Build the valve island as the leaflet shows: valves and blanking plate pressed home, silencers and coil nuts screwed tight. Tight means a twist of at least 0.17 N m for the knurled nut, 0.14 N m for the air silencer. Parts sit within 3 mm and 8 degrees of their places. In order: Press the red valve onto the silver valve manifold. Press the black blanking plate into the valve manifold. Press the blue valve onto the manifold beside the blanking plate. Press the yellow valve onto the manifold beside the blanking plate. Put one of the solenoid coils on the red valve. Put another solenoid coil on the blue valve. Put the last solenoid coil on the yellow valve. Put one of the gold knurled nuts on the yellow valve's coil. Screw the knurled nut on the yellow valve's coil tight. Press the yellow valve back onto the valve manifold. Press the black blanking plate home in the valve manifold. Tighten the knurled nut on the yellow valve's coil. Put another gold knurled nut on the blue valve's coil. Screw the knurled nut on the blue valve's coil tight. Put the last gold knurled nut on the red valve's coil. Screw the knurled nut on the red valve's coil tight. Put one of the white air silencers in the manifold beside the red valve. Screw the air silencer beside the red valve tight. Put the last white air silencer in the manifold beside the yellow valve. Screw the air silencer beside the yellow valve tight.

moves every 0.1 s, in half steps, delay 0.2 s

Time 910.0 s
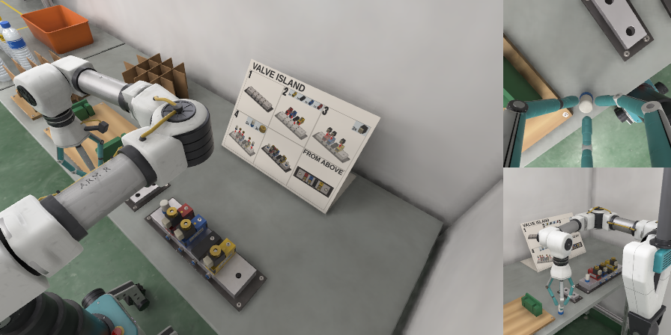C548 R390663383499600500465500406026t500480699i517509699m483509698e470587345

hold
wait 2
R496498500
R496498502
hold
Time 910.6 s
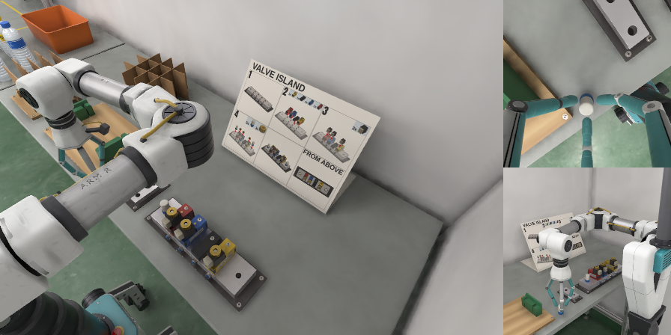C548 R390664383499600500465500406032t500478700i520511700m480511699e470588345

hold
hold
Rt500503500i497498500m502499500
Rt500505500i495497500m504498500
Rt500505500m504498500
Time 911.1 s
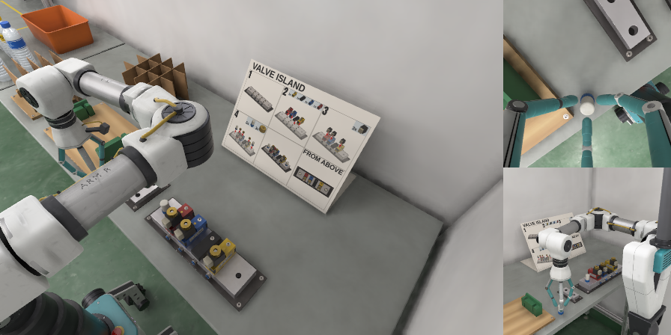C548 R390664384499600500465500406031t500478700i519511700m480511699e470588345

Rt500505500i495497500m504498500
Rt500505500i495497500m504498500
Rt500505500i495497500m504498500
Rt500502499i497498499m502499499
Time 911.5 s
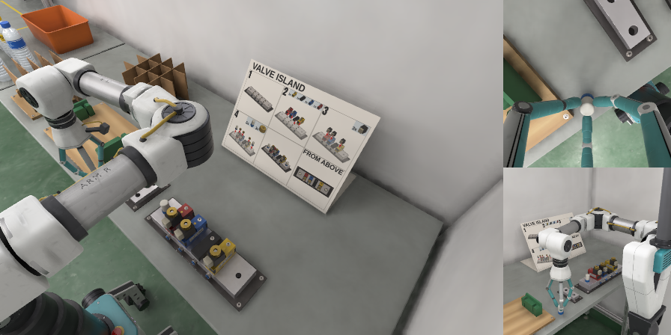C548 R390664384499600500465500406020t500485700i514508700m485509700e470588345

Rt500506497i492495496m507495497
Rt500510496i487492494m513492495
Rt500511497i485491494m514492495
Rt500510497
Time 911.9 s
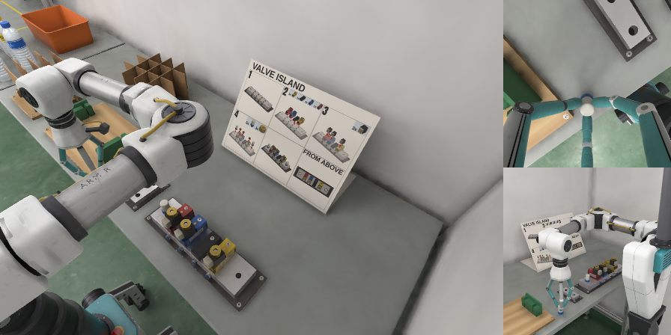C548 R390664384499600500465500406017t500486699i512507699m486508699e470588345

hold
hold
R498480498500498500500
R500458498500496500500
R508428495500492500500
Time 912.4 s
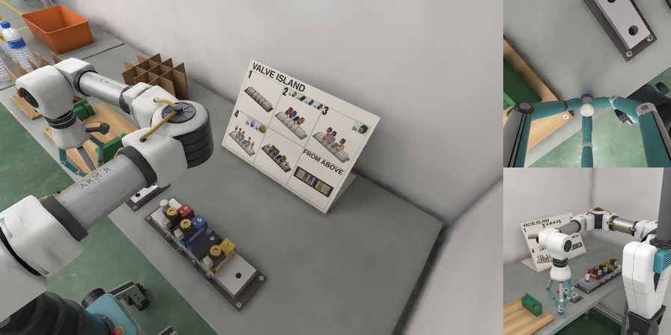C548 R390663384499600500466500406017t500486699i512507699m486508699e470587345

R519412490500488500500
R540410476498484500500
R559420465498482500500
R576432457500484500500
